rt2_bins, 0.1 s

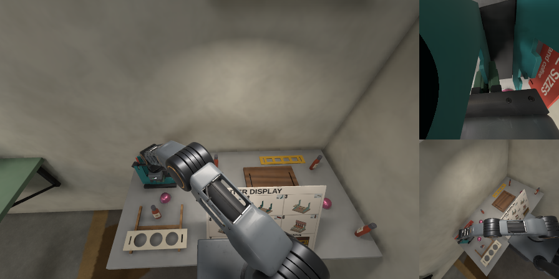R 488 387 842, 0 1 -100, 100 0 0, 5. Base. Camera 19 164 1620, 68 -2 -73, -3 -100 0

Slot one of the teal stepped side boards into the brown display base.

0 128 127 138 128 128 127 255 128 128 128
